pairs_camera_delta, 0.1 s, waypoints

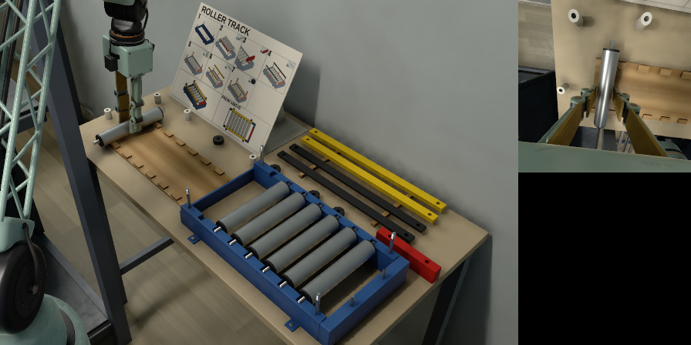R -365 -149 1619, -10 81 57, 68 48 -56, 43. Camera 990, 0 -76 -65

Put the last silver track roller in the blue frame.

position x=+0 y=-1 z=+0 rotation rx=+0.1 ry=+0.1 rz=-0.1 grip=-13
